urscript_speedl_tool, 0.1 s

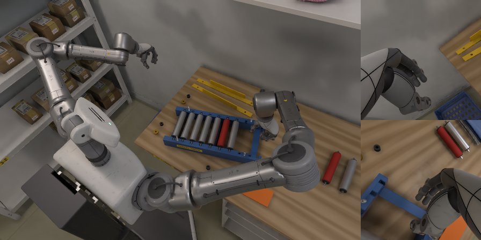R 229 974 604, -42 89 15, 84 45 -32, 41, tips 14 22 134, 26 79 135, 6 79 135, -11 44 71. L -269 881 1025, 0 100 0, -60 0 -80, 30, tips 15 -27 134, 26 -74 135, 7 -74 135, -11 -43 71. Base. Camera 1103, -10 80 59, 99 12 0

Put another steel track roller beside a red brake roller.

speedl(in_tool([0.019, -0.152, 0.107, 0.22, -0.01, -0.09]), a=5) # right
rq_move(154) # right
set_thumb([0.000, 0.000, 0.000]) # right
set_index([0.000, 0.000, 0.000]) # right
set_middle([0.000, 0.000, 0.000]) # right
set_ring([0.000, 0.000, 0.000]) # right
speedl(in_tool([0.000, 0.000, 0.000, 0.00, 0.00, 0.00]), a=5) # left
rq_move(179) # left
set_thumb([0.000, 0.000, 0.000]) # left
set_index([0.000, 0.000, 0.000]) # left
set_middle([0.000, 0.000, 0.000]) # left
set_ring([0.000, 0.000, 0.000]) # left
set_base([0.000, 0.000, 0.00])
